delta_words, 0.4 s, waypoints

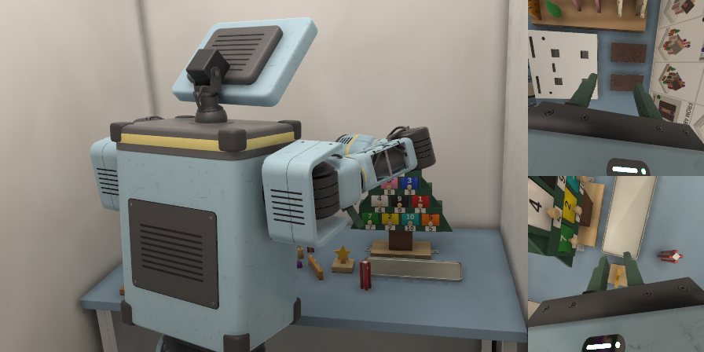R 220 615 1540, 46 89 5, 11 0 -99, 26. L -142 573 1633, -28 95 13, 44 1 90, 62. Base. Camera 765, -2 28 96, 100 8 0

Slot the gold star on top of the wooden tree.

R left 46 down 68 away 11 cw 22 tipleft 2 L right 0 B500500500
